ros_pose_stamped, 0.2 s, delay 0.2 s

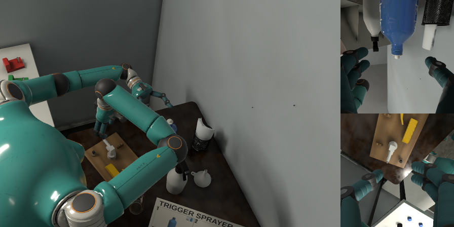R 338 88 927, 0 0 -100, -90 -44 0, 46, tips 0 -32 145, 12 31 147, -12 31 147. L 581 75 850, 4 -99 -12, 100 4 1, 93, tips 0 55 146, 12 -54 147, -12 -55 147. Base. Camera -138 -643 2300, 42 39 -82, 78 -62 11
right_pose: {position: {x: 0.3378, y: 0.0875, z: 0.9271}, orientation: {x: -0.847, y: 0.531, z: -0.001, w: 0.000}}
right_gripper: {position: 0.0455}
right_thumb: {thumb_x: 0.0000, thumb_y: -0.0319, thumb_z: 0.1455}
right_index: {index_x: 0.0115, index_y: 0.0307, index_z: 0.1466}
right_middle: {middle_x: -0.0115, middle_y: 0.0308, middle_z: 0.1465}
left_pose: {position: {x: 0.5814, y: 0.0748, z: 0.8497}, orientation: {x: 0.522, y: 0.536, z: -0.458, w: 0.481}}
left_gripper: {position: 0.0928}
left_thumb: {thumb_x: 0.0000, thumb_y: 0.0555, thumb_z: 0.1461}
left_index: {index_x: 0.0115, index_y: -0.0544, index_z: 0.1470}
left_middle: {middle_x: -0.0115, middle_y: -0.0546, middle_z: 0.1473}
base: {forward: 0.0000, left: 0.0000, turn_left: 0.000}

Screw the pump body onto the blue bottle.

right_pose: {position: {x: 0.3438, y: 0.0895, z: 0.8325}, orientation: {x: -0.900, y: 0.436, z: 0.001, w: 0.000}}
right_gripper: {position: 0.0465}
right_thumb: {thumb_x: 0.0000, thumb_y: -0.0326, thumb_z: 0.1455}
right_index: {index_x: 0.0115, index_y: 0.0305, index_z: 0.1466}
right_middle: {middle_x: -0.0115, middle_y: 0.0311, middle_z: 0.1465}
left_pose: {position: {x: 0.5820, y: 0.0793, z: 0.8137}, orientation: {x: 0.533, y: 0.556, z: -0.440, w: 0.462}}
left_gripper: {position: 0.1061}
left_thumb: {thumb_x: 0.0000, thumb_y: 0.0620, thumb_z: 0.1455}
left_index: {index_x: 0.0115, index_y: -0.0617, index_z: 0.1467}
left_middle: {middle_x: -0.0115, middle_y: -0.0617, middle_z: 0.1468}
base: {forward: 0.0000, left: -0.0002, turn_left: 0.000}
